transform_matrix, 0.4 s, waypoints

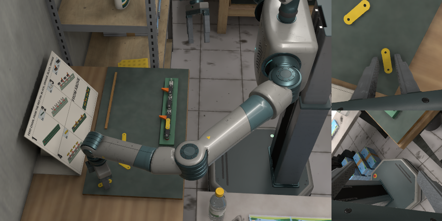R 359 -246 105, -8 68 -73, 51 -60 -61, 128. L 714 452 24, 0 0 -100, -48 88 0, 32. Base. Camera 399 1239 1496, 5 -61 -79, -100 -5 -3
right matrix: 0.856 0.512 -0.077 0.359 0.421 -0.602 0.678 -0.246 0.300 -0.613 -0.731 0.105; gripper: 0.128
left matrix: -0.876 -0.483 0.000 0.714 -0.483 0.876 0.002 0.452 -0.001 0.002 -1.000 0.024; gripper: 0.032
base: 0.000 0.000 0.000

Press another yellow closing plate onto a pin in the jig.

right matrix: 0.856 0.511 -0.077 0.359 0.421 -0.602 0.678 -0.246 0.300 -0.613 -0.731 0.105
left gripper: 0.000
